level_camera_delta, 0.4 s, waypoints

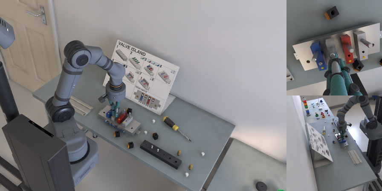R -64 1156 1045, 0 100 0, 100 0 -8, 8. Base. Camera 2087, 5 69 72, 100 -7 0

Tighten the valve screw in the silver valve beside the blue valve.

R501499499500603500492 B500500500
